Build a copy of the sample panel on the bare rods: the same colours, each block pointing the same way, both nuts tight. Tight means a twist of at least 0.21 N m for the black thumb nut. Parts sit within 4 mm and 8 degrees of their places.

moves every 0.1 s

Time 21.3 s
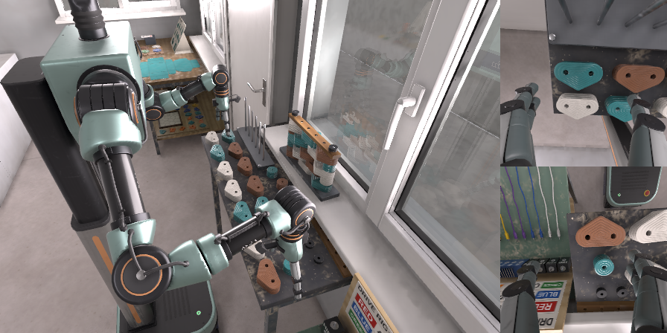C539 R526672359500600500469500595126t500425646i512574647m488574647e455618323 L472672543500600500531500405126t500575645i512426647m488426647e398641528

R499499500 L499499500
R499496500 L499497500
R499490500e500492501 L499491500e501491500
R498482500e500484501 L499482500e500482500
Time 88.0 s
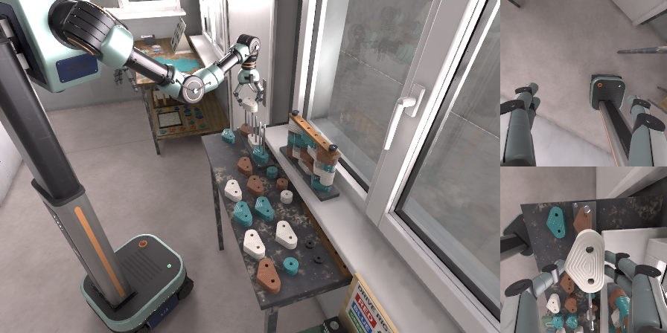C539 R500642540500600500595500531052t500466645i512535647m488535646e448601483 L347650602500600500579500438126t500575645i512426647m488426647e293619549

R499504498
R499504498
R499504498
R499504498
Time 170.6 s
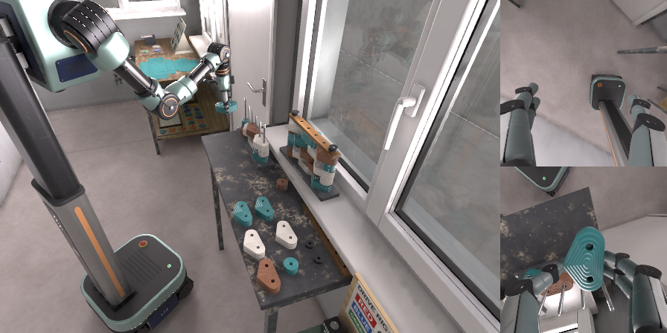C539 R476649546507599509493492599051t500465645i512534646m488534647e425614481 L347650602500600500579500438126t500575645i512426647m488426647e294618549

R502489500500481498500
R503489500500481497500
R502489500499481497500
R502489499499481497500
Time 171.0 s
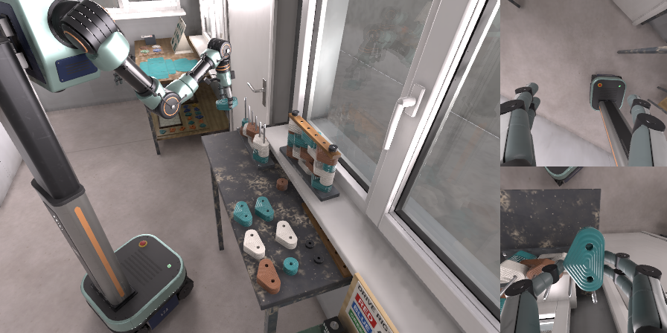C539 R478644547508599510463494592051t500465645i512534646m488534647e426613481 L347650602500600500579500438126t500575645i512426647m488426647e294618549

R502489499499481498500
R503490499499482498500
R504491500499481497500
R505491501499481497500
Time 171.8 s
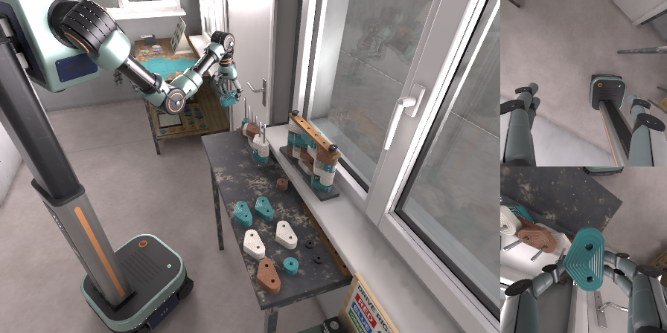C539 R482637548509599511419501559051t500465645i512534646m488534647e431611483 L347650602500600500579500438126t500575645i512426647m488426647e294618549

R508491502498481497500
R507493502498482498500
R508493502498481499500
R508495502498481499500
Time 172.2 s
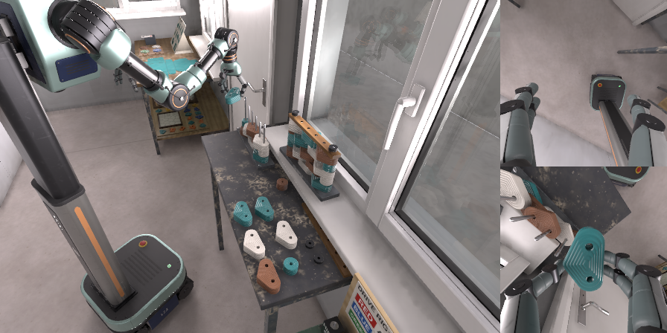C539 R485635549508599511406504534051t500465645i512534646m488534647e434608485 L347650602500600500579500438126t500575645i512426647m488426647e294618549

R509495502498481499500
R510495502497482499500
R511495503497482499500
R512496503497481500500
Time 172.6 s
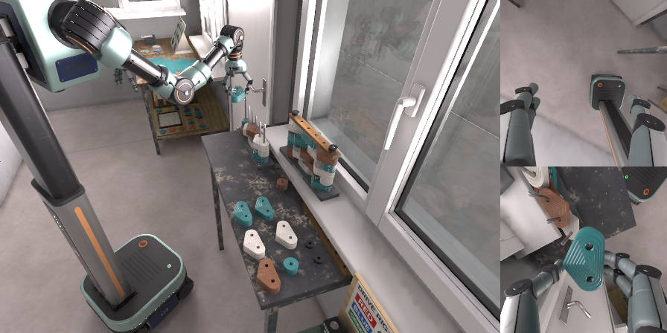C539 R490634551507599509400506507051t500465645i512534646m488534647e438604487 L347650602500600500579500438126t500575645i512426647m488426647e293618549

R513497503496482501500
R514497503496482501500
R515498503496482502500
R515500503497484502500
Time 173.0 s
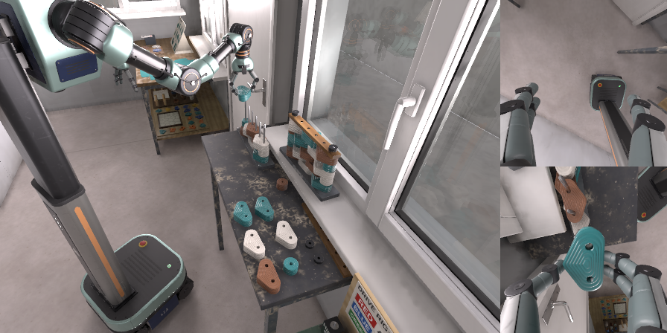C539 R496634553502600504402503481051t500465645i512534646m488534647e444597491 L347650602500600500579500438126t500575645i512426647m488426647e293618549

R513501502497487502500
R509503501498491501500
R506504501499494501500
hold
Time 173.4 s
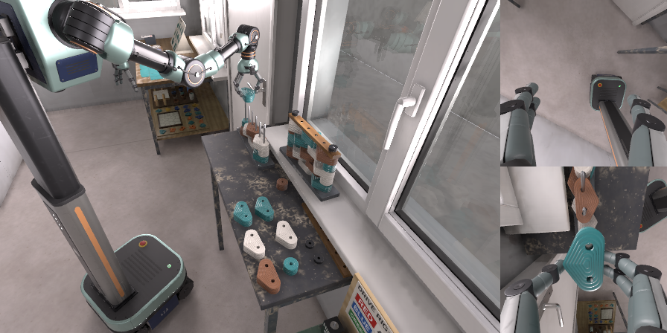C539 R500636554500600501405500468051t500465645i512534646m488534647e448591494 L347650602500600500579500438126t500575645i512426647m488426647e293618549

R500499499500499500500
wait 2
R499498499
R500499500
R500500501500499500500
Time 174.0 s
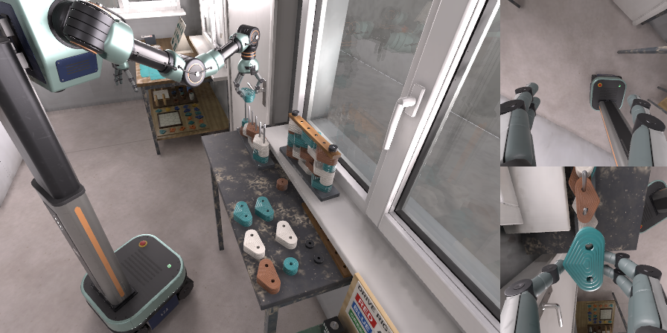C539 R500636555500600501405500468051t500465645i512534646m488534647e448590494 L347650602500600500579500438126t500575645i512426647m488426647e293618549

R499501500
R499503499
R499504498
R499504498
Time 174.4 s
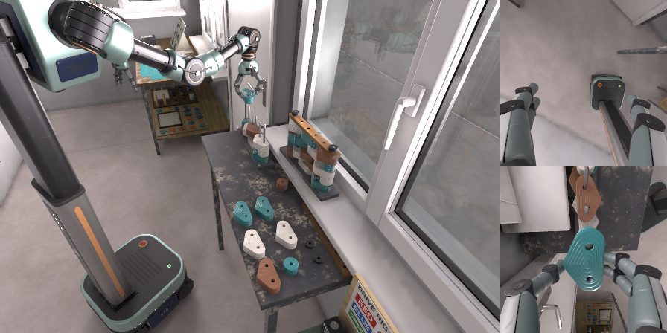C539 R500638555500600501406500467051t500465645i512534646m488534647e448590494 L347650602500600500579500438126t500575645i512426647m488426647e293618549

R499504498
R499504499
R499504499
R499504499
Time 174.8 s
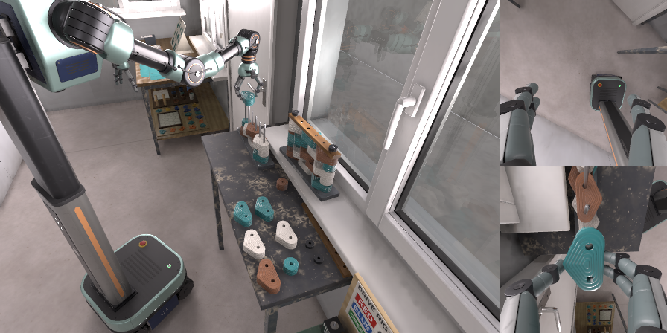C539 R500640555500600501406500467051t500465645i512534646m488534647e448590494 L347650602500600500579500438126t500575645i512426647m488426647e293618549

R499504499
R499504499
R499504499
R499504498
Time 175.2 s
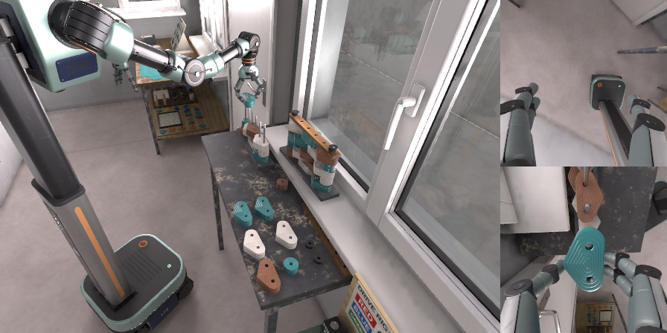C539 R500643555500600501405500467051t500465645i512534646m488534646e448590494 L347650602500600500579500438126t500575645i512426647m488426647e293618549

R499506499
R499498499
hold
hold
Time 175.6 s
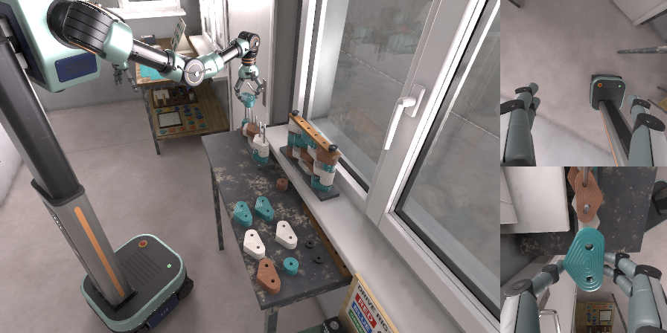C539 R500643555500600501406500467051t500465645i512534646m488533646e448590494 L347650602500600500579500438126t500575645i512426647m488426647e294618549

hold
hold
hold
hold
R499498498
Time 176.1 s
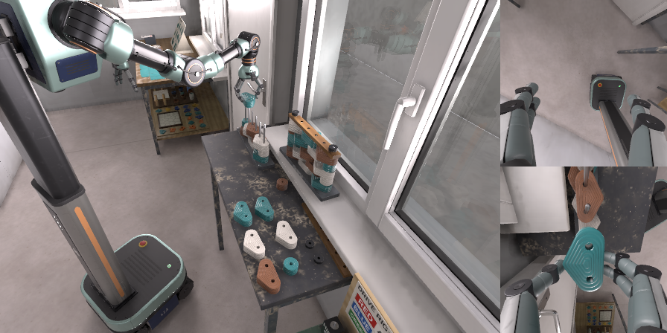C539 R500643555500600501406500467051t500465645i512534646m488533646e448591494 L347650602500600500579500438126t500575645i512426647m488426647e293618549

R499500497
R499502498
R499504499
R499506499
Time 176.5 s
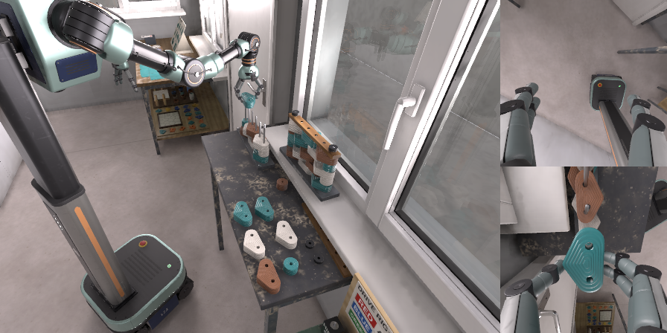C539 R500643555500600501405500467051t500465645i512534646m488533646e448591494 L347650602500600500579500438126t500575645i512426647m488426647e293618549

R499498499
hold
hold
hold
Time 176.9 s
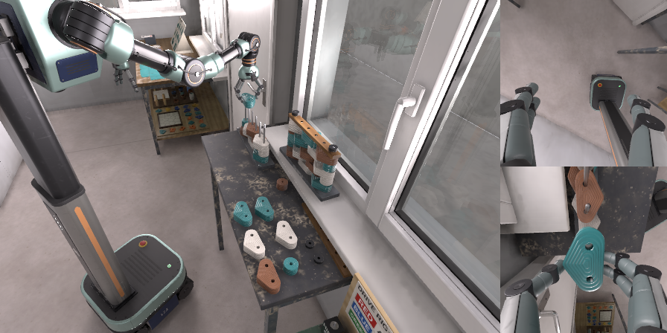C539 R500643555500600501406500467051t500465645i512534646m488533646e448591494 L347650602500600500579500438126t500575645i512426647m488426647e294618549

hold
hold
R498497497
R499498497
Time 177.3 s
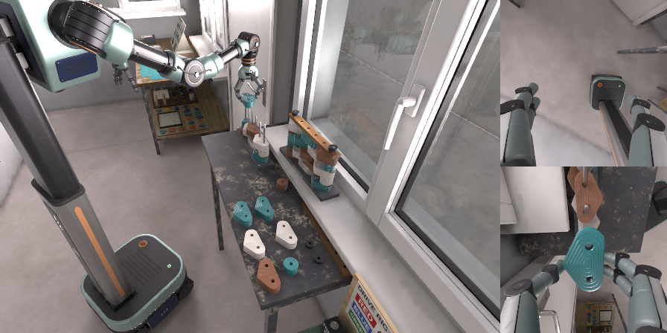C539 R500643554500600501406500467051t500465645i512534646m488533646e448591494 L347650602500600500579500438126t500575645i512426647m488426647e293618549

hold
R499498498
hold
hold
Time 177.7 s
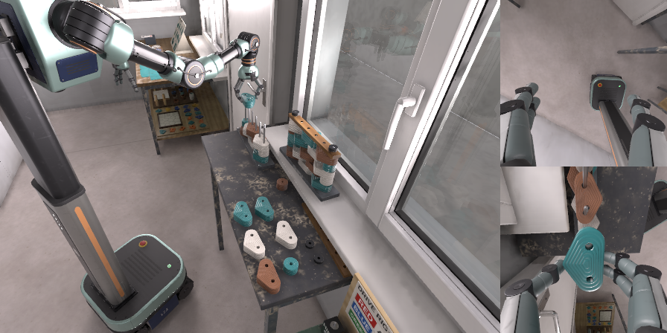C539 R500643554500600501405500467051t500465645i512534646m488533646e448592493 L347650602500600500579500438126t500575645i512426647m488426647e293618549

hold
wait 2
R500499499
R500500499
R499502499
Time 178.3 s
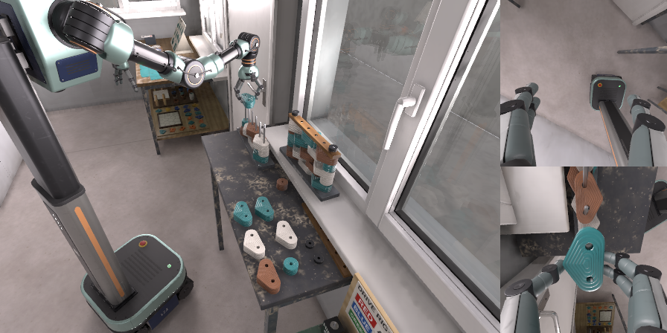C539 R500643554500600501405500467051t500465645i512534646m488533646e448591493 L347650602500600500579500438126t500575645i512426647m488426647e293618549

R499503499
R499504499
R499503499
R499504499
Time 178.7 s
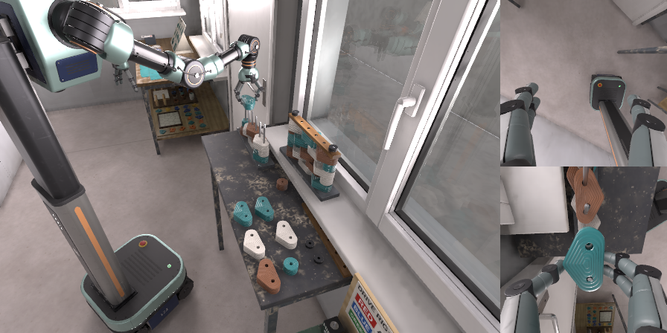C539 R500645555500600501405500467051t500465645i512534646m488533646e448591493 L347650602500600500579500438126t500575645i512426647m488426647e293618549

R499503498
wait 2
R499498499
hold
R499500499
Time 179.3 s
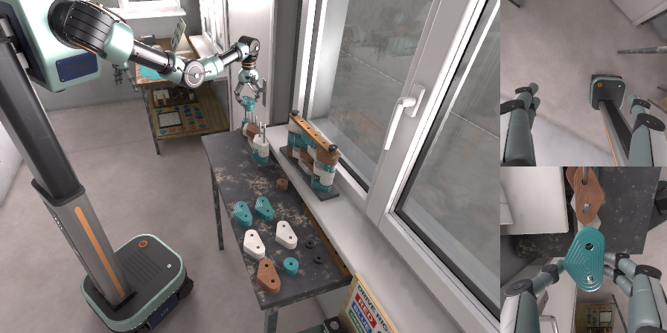C539 R500646554500600501405500467051t500465645i512534646m488533646e448592493 L347650602500600500579500438126t500575645i512426647m488426647e293618549

R499503498
R499508498
R499513498
R499516498
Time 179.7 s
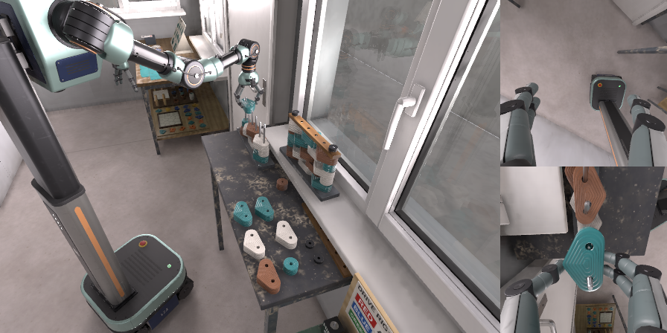C539 R500649554500600501405500467051t500465645i512534646m488533646e448592493 L347650602500600500579500438126t500575645i512426647m488426647e293618549

R499518499
R499519499
R499520498
R499519498
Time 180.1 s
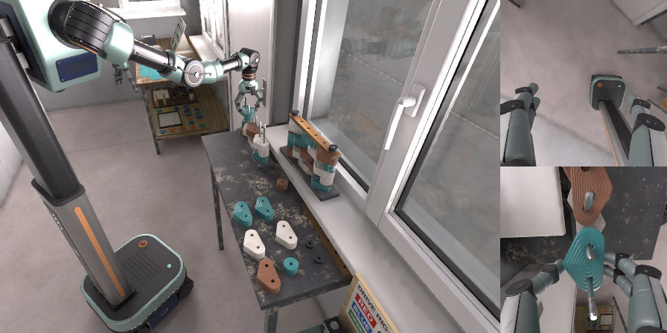C539 R500659554500600501405500467051t500465645i512534646m488533646e448591494 L347650602500600500579500438126t500575645i512426647m488426647e293618549

R499516498
R499513498
R499511498
R499506499
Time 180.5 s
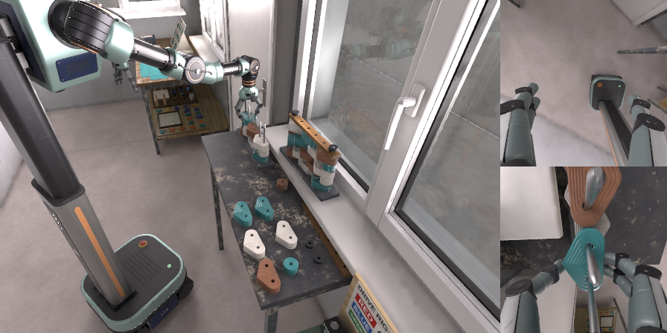C539 R500666554500600501405500467051t500465645i512534646m488533646e449588495 L347650602500600500579500438126t500575645i512426647m488426647e293618549

hold
hold
hold
hold
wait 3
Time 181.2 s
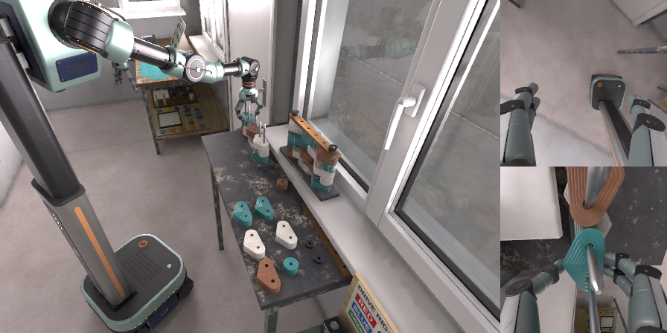C539 R500667554500600501405500467051t500465645i512534646m488533646e449587496 L347650602500600500579500438126t500575645i512426647m488426647e293618549

R498497498
hold
hold
hold
R498499497t500512498i500491499m500491499
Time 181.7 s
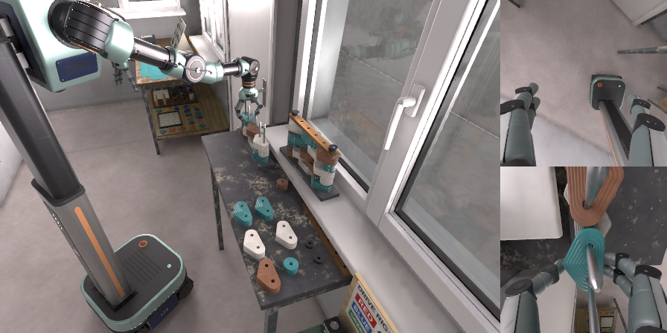C539 R500667554500600501405500467051t500465645i512534646m488533646e449588496 L347650602500600500579500438126t500575645i512426647m488426647e293618549

Rt500499500i500499500m500499500
Rt500499500i500501500m500501500
Rt500498500i500503500m500503500
Rt500497500i500504500m500504500
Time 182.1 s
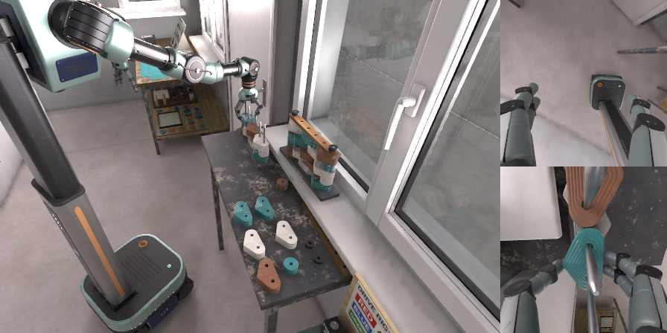C539 R500667554500600501405500467056t500463645i512536646m488535647e449588495 L347650602500600500579500438126t500575645i512426647m488426647e293618549

Rt500496500i500504500m500505500
hold
hold
hold
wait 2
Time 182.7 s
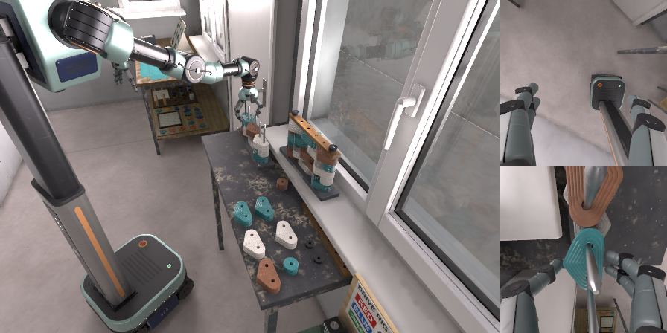C539 R500667554500600501405500467064t500459645i512539646m488540647e449588495 L347650602500600500579500438126t500575645i512426647m488426647e293618549

hold
R499492498t500505500i500495500m500495500
R499484498
R499476498t500501500i500499500m500499500
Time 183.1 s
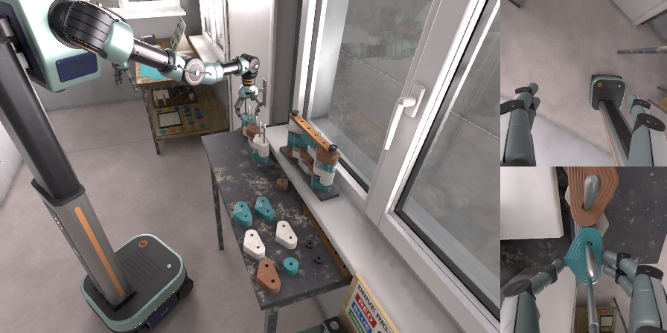C539 R500663554500600501406500467056t500463645i512536646m488536647e448590495 L347650602500600500579500438126t500575645i512426647m488426647e293618549

R499469498500501500500t500506499i500495499m500495499
R499460497t500501500i500499500m500499500
R499454496500502500500t500506500i500495500m500495500
R499455488499505499500t500499500i500501500m500500501
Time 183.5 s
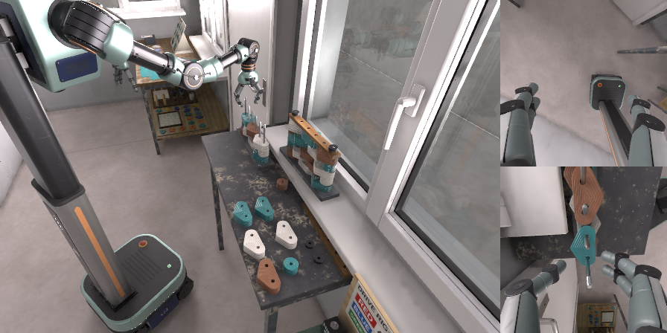C539 R500646553501600501405501470049t500466645i512533646m488533647e447593492 L347650602500600500579500438126t500575645i512426647m488426647e293618549

R500460477499509499500t500499500i500501500
R504472465500513499500m500501500
R507484455501516499500
R509493450500518500500
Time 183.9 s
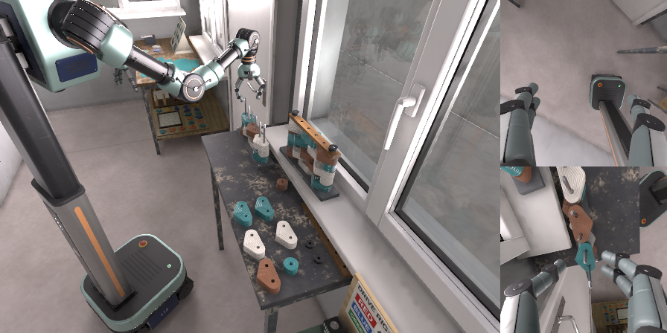C539 R502636538503600501401503489052t500465645i512534646m488534647e448600483 L347650602500600500579500438126t500575645i512426647m488426647e293618549

R510497450500518500500
R510499452500518500500
R510500451500518500500
R511500453500518499500
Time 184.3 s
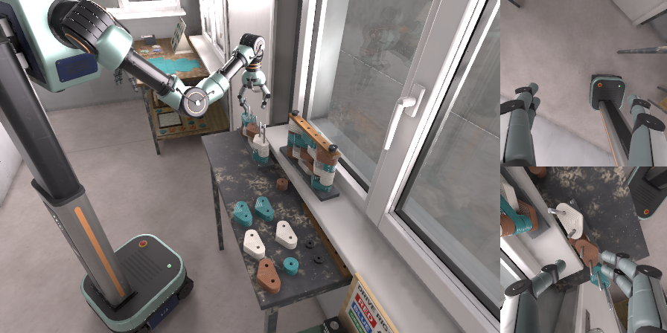C539 R507636518504600501401504516052t500465645i512534646m488534647e453605465 L347650602500600500579500438126t500575645i512426647m488426647e294618549

R512501455500518500500
R513502455501518500500
R513503455501518500500
R514503455500518501500
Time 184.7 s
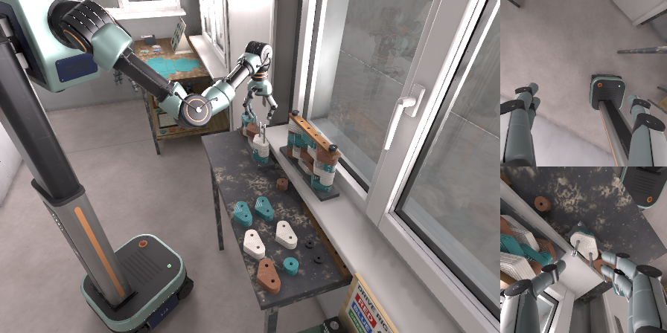C539 R513637499504600500409504541052t500465645i512534646m488534647e459603445 L347650602500600500579500438126t500575645i512426647m488426647e294618549

R515504454500518501500
R515507455500517501500
R516510455501517500500
R517514457501516500500
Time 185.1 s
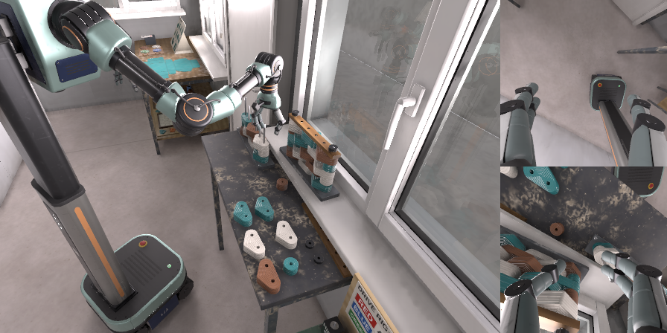C539 R519640483503600500420503560052t500465645i512534646m488534647e463596427 L347650602500600500579500438126t500575645i512426647m488426647e294618549

R517519459500516501500
R517525463500514502500
R517530467501513501500
R515535475501511500500
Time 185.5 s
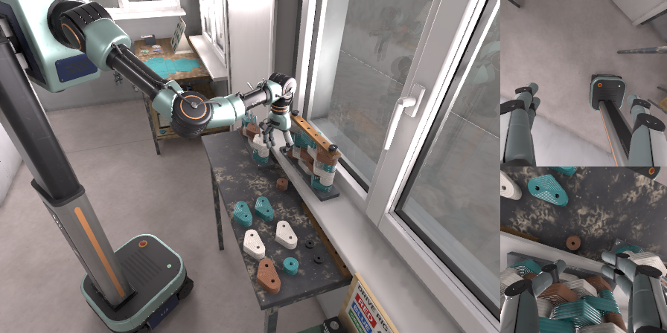C539 R528653466501600500437500578052t500465645i512534646m488534647e463591419 L347650602500600500579500438126t500575645i512426647m488426647e294618549

R512539481500510500500
R509543488500507500500
R507544493500505500500
R504540497
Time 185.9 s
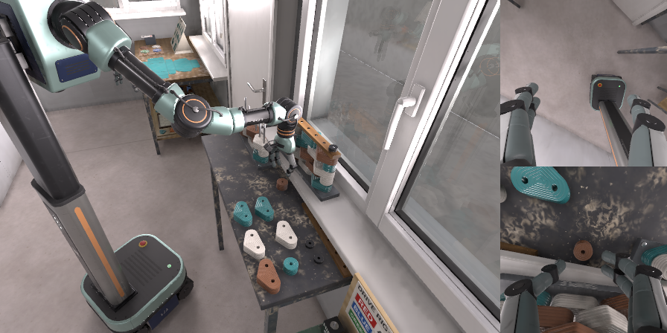C539 R532669461500600501444499583052t500465645i512534646m488534647e462596425 L347650602500600500579500438126t500575645i512426647m488426647e294618549

R501532499499501499500
R500524500
R499515500
R498507500
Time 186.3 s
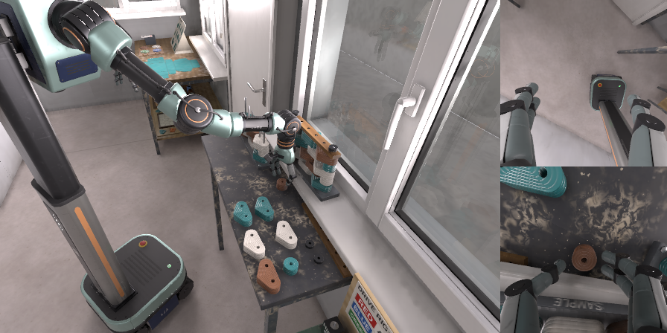C539 R533681461500600500445500584052t500465645i512534646m488534647e461599433 L347650602500600500579500438126t500575645i512426647m488426647e294618549

R499501499
hold
R499499500
hold
Rm500499499
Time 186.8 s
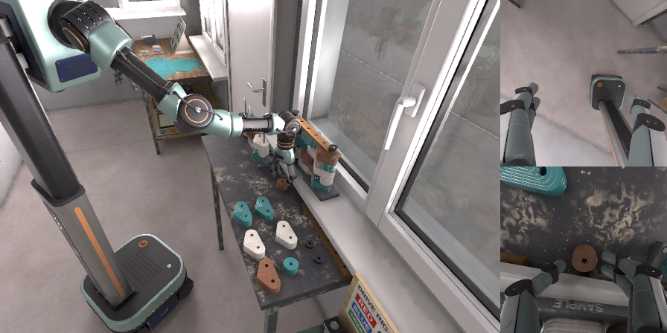C539 R533681461501600500445501584052t500465645i512534646m488534647e461599433 L347650602500600500579500438126t500575645i512426647m488426647e294618549

R499500500t500504500i500497500m500496499
R500502501t500500501i500500501m500499500
R500504501t500504500i500497500m500498500
R499505501t500499500i500500501m500501500
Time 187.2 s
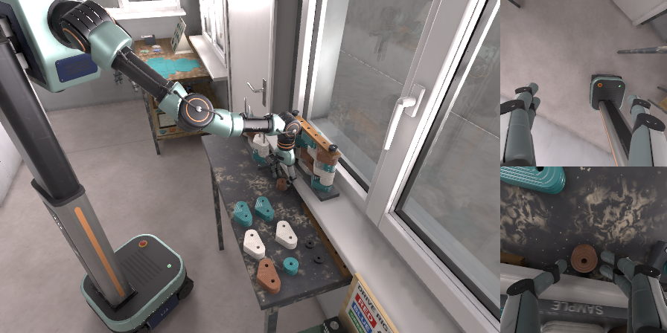C539 R533683461500600500445500584048t500467646i512533647m488532646e462599435 L347650602500600500579500438126t500575645i512426647m488426647e294618549

R499505500i500499500m500501500
R500504500i500501500
R499504500
R498504500
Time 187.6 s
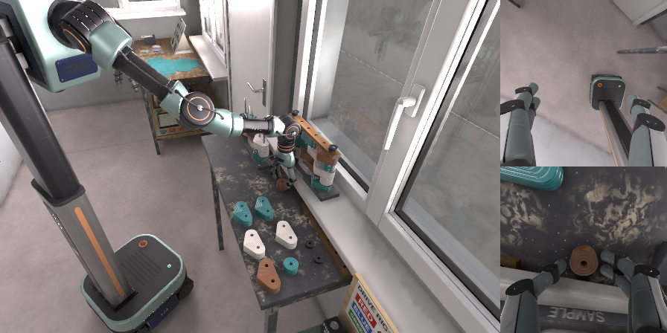C539 R533685462500600500445500584050t500466645i512533647m488533646e462599437 L347650602500600500579500438126t500575645i512426647m488426647e294618549

R498504500
R499503500
R499502500
hold
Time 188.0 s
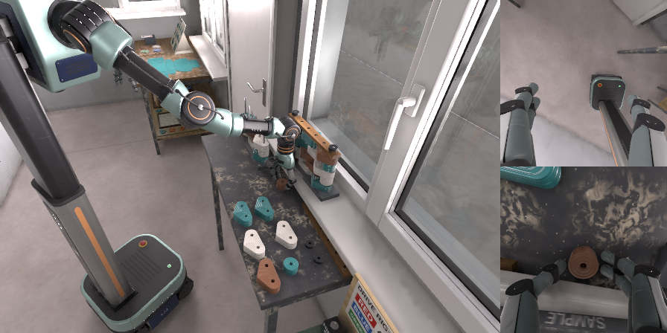C539 R534687462500600500445500584050t500466645i512533647m488533646e462599439 L347650602500600500579500438126t500575645i512426647m488426647e294618549

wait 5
R499499500
hold
hold
hold
Rt500505500i500495500m500496500
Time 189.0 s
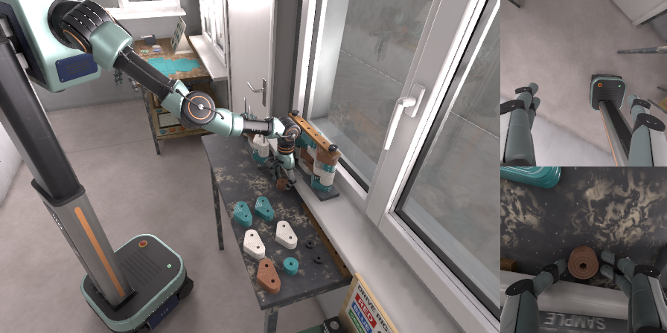C539 R534687462500600500445501584050t500466645i512533647m488533646e462599439 L347650602500600500579500438126t500575645i512426647m488426647e294618549

hold
Rt500505500i500495500m500496500
Rt500505500i500495500m500496500
Rt500505500i500495500m500496500
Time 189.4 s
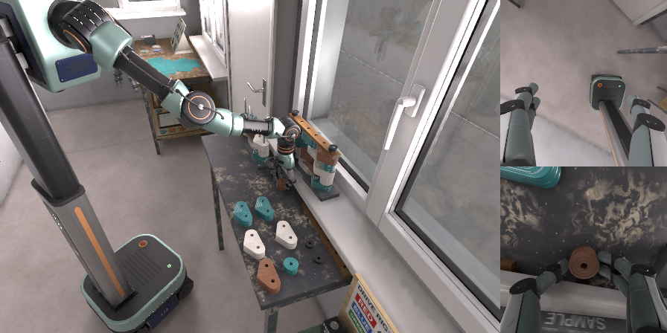C539 R534687462500600500445501584041t500470646i512529647m488529646e462599439 L347650602500600500579500438126t500575645i512426647m488426647e294618549

Rt500499500i500499500m500496501
Rt500502499i500498499m500499500
Rt500509498i500493498m500496499
Rt500516495i500489497m500492497
Rt500518495i500487497m500489497
Rm500488497
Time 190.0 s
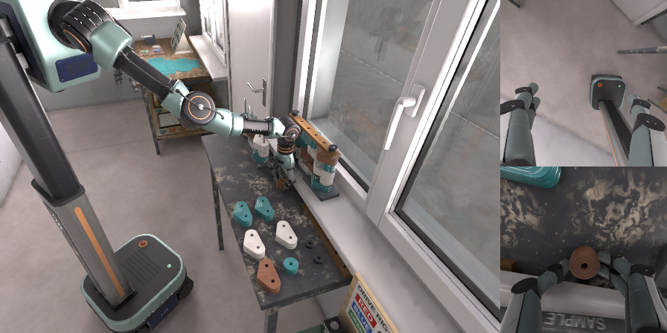C539 R534687462500600500445500584036t500473645i512527647m488526646e462599439 L347650602500600500579500438126t500575645i512426647m488426647e294618549

R498495500i500486496
R498489500
R498481499
R497473499
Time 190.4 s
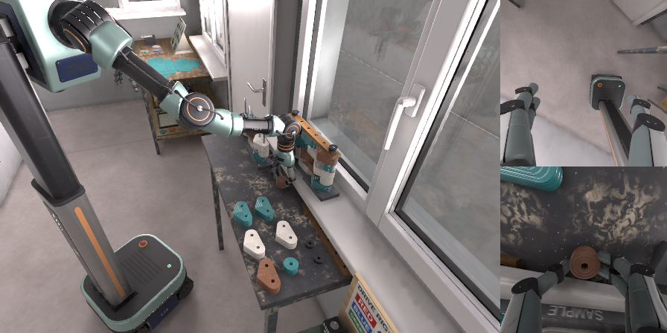C539 R533683462501600500445501584036t500474645i512527646m488526646e462599436 L347650602500600500579500438126t500575645i512426647m488426647e294618549

R496466500501499500500
R495459501501498500500
R493454502500498499500
R491452504500497499500
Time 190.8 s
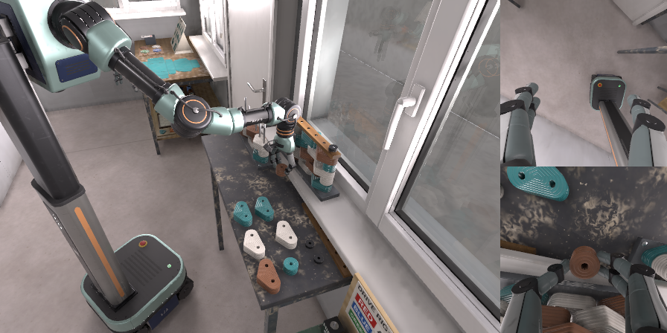C539 R532667462502600500443501582036t500474645i512527646m488526646e461596425 L347650602500600500579500438126t500575645i512426647m488426647e294618549

R489451508501496499500
R488454511501494500500
R486457516500493500500
R483460522500493499500
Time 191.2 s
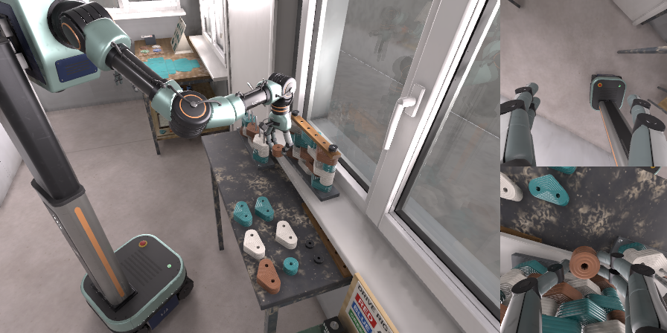C539 R527648467503600501437501578036t500474645i512527646m488526646e463590416 L347650602500600500579500438126t500575645i512426647m488426647e294618549

R481465529501493498500
R481470536501492499500
R481477541500492499500
R481485545500492499500
